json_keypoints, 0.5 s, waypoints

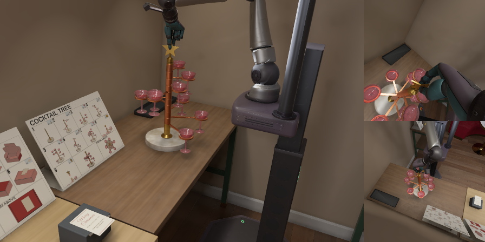R 504 6 495, 0 0 -100, 13 -99 0, 0, tips 15 39 124, 23 51 125, 9 52 125, -10 43 56, -22 42 51. Base. Camera -151 1326 775, 37 -84 -41, -90 -42 6
{"arm": {"points": [503.9, 6.1, 614.6, 502.6, 16.4, 494.6, 505.2, -3.5, 494.6], "thumb": [15.4, 39.0, 123.9], "index": [23.3, 51.4, 124.9], "middle": [8.7, 52.4, 124.7], "ring": [-10.3, 42.7, 55.6], "little": [-22.0, 41.8, 50.5]}, "base": [0.0, 0.0, 0.000]}

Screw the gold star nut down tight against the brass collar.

{"arm": {"points": [504.3, 6.0, 615.8, 503.1, 16.7, 495.9, 504.6, -3.6, 495.8], "thumb": [16.4, 47.0, 120.9], "index": [22.3, 47.9, 123.4], "middle": [7.7, 48.4, 122.7], "ring": [-10.5, 43.0, 55.3], "little": [-21.6, 41.7, 50.6]}, "base": [0.0, 0.1, 0.000]}
